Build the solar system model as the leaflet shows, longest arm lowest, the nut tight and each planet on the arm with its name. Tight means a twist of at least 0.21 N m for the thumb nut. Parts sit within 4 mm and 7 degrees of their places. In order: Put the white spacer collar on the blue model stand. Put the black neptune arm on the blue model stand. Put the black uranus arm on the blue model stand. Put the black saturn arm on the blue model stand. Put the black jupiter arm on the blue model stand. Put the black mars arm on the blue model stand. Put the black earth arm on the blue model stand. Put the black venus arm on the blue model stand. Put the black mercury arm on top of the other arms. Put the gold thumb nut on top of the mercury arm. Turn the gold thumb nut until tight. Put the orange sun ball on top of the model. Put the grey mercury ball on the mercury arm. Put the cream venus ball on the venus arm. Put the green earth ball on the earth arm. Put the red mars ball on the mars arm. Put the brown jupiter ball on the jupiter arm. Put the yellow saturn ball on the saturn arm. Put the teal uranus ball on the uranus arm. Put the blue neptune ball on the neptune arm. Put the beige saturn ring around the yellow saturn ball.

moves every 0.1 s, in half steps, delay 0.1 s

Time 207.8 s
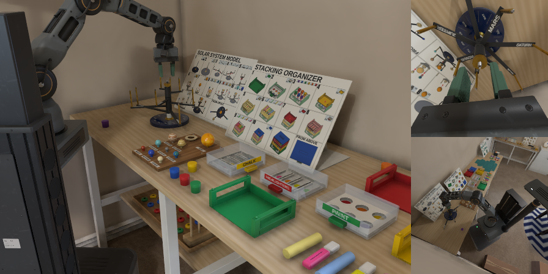C521 R463578629500600500414500449036e405502572

R500500500500388500500
R501500502500388500500
R501500502500388500500
R500500500500388500500
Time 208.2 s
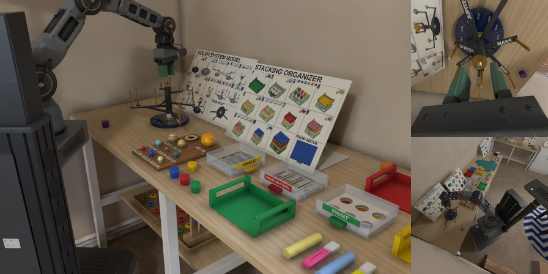C521 R463578629500600500477500403036e405502572

R499500498500388500500
R500500500500388500500
R498500501500388500500
R498500501500390500500
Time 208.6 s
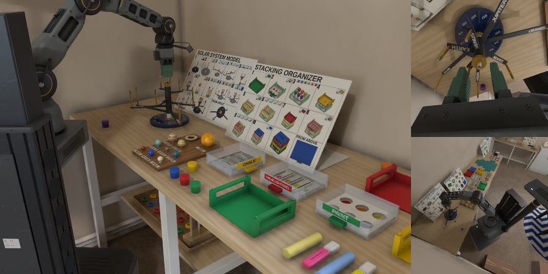C521 R463578629500600500554500416036e405502572

R500500500500388500500
R500500500500390500500
R500500500500388500500
R500500500500388500500
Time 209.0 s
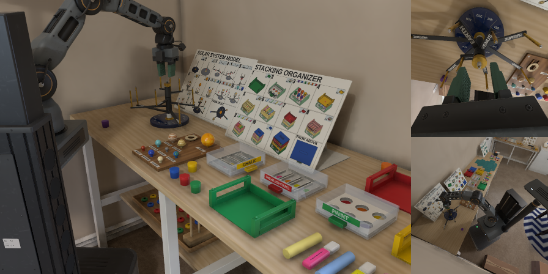C521 R463578629500600500595500470036e405502572

R500500500500388500500
R500502500500388500500
R500502500500388500500
R500504500499390498500
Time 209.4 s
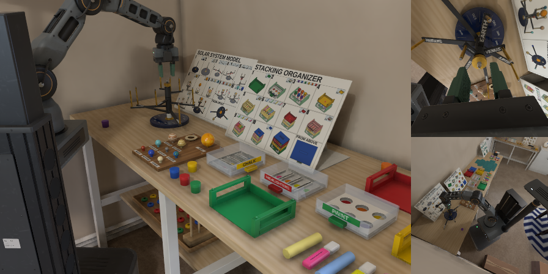C521 R463579629500600500587500549036e406502572

R502504499499394498500
R500504500500402500500
R500506500500412500500
R500512500500432500500
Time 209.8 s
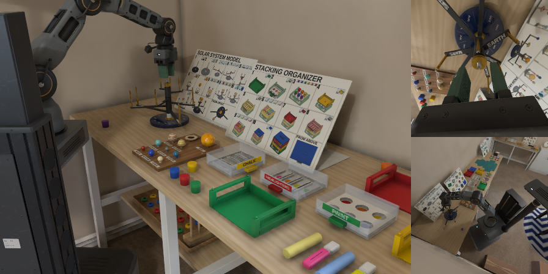C521 R463580629500600500525500597036e406502573

R499518498500450500500
R499522498500462500500
R500524500500466500500
R501522502500472500500
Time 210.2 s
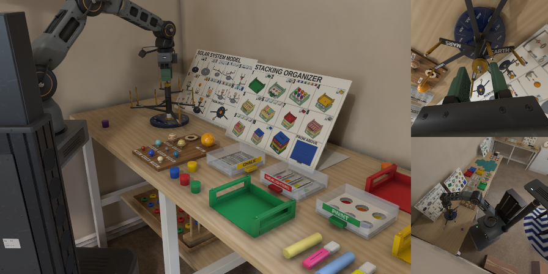C521 R463584628500600500493500600036e406503573

R500518500500480500500
R500512500500486500500
R500508500
R501506502
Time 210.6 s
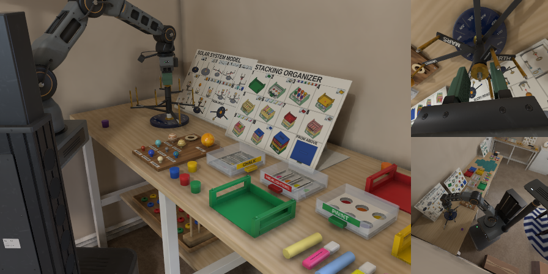C521 R463587628500600500482500598036e407504574

R500504500500500500500
hold
hold
hold
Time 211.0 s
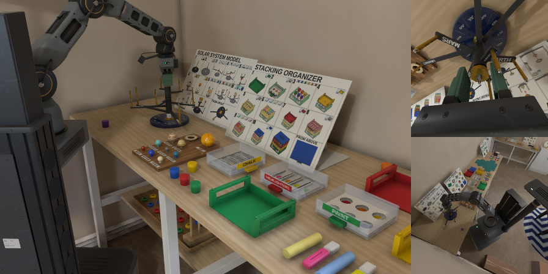C521 R463587628500600500482500598036e407504574

R500500500500500500496
hold
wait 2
R500500500500500500496
hold
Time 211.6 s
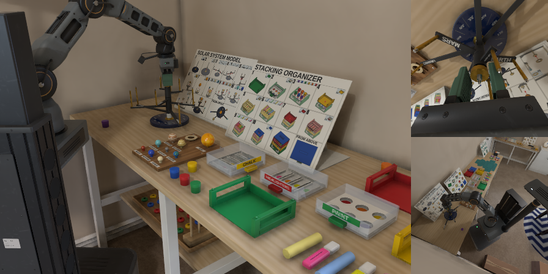C521 R463587629500600500482500598028e407504574

R500500500500500500496
hold
R500500500500500500496
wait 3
R500500500500518500500
R500500500500540500500
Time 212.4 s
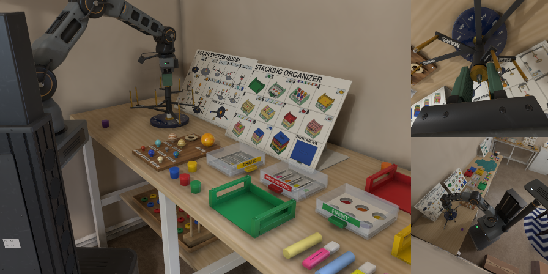C521 R463587629500600500483500599027e407504574

R499500498500566500500
R500500500500584500500
R500500500500596500500
R498500501500602500500
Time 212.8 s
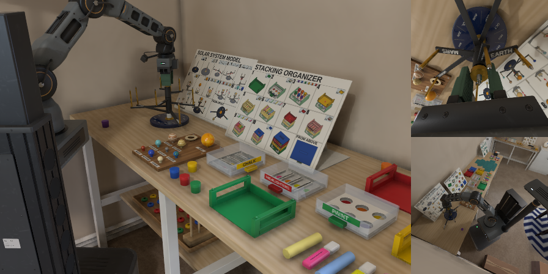C521 R463588628500600500541500591027e407504574

R498500501500604500500
R498500501500604500500
R500500500500604500500
R500500500500604500500
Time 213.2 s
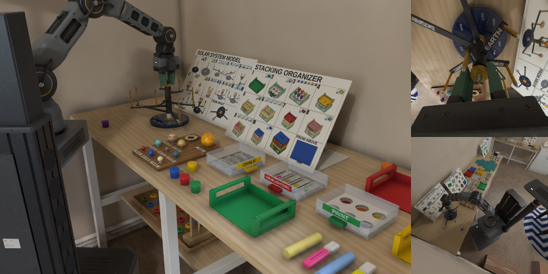C521 R463588628500600500588500547027e407504574

R500500500500604500500
R500500500500604500500
R500500500500602500500
R500502500500602500500
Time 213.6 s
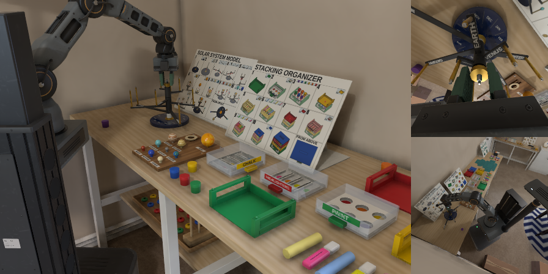C521 R463588629500600500597500475027e407504574

R500502500500604500500
R500502500500606500500
R502502499500604500500
R502502499500604500500
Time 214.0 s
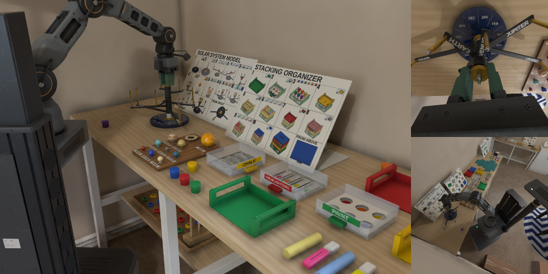C521 R463588629500600500546500411027e407504574

R502502499500604500500
R502502499500602500500
R502502499500594500500
R502502499500580500500
